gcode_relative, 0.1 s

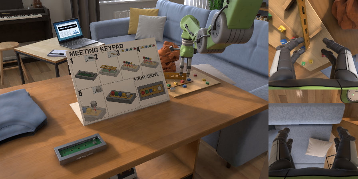R 388 -734 208, 0 0 -100, 0 100 0, 126, tips 18 -74 147, 18 74 147, -18 74 147, -18 -74 147. L 542 -52 51, 0 0 -100, 74 -67 0, 50, tips 18 33 147, 18 -33 147, -18 -33 147, -18 33 147. Base. Camera -363 841 574, 75 -48 -46, -53 -85 1

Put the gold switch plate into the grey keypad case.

T2 G91 G1 X1.9 Y1.7 Z-0.7 A0.0 B0.0 C0.0 S49.5
